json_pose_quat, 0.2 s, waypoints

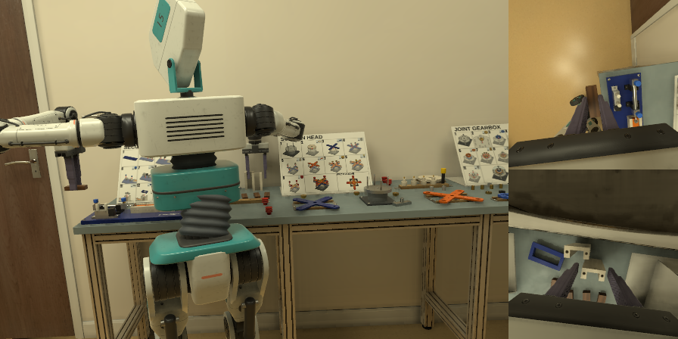R 559 -371 74, 0 0 -100, -31 -95 0, 70. L 312 404 168, 0 1 -100, 95 -31 0, 24. Base. Camera -1137 151 434, 94 -28 -18, -30 -95 -5
{"right": {"position": [0.559, -0.371, 0.074], "rotation": [0.001, 0.987, -0.159, 0.001], "gripper": 0.070}, "left": {"position": [0.312, 0.404, 0.168], "rotation": [0.002, -0.808, -0.589, -0.003], "gripper": 0.024}, "base": [0.000, 0.000, 0.000]}

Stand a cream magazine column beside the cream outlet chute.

{"right": {"gripper": 0.012}, "left": {"position": [0.311, 0.405, 0.168], "gripper": 0.000}}
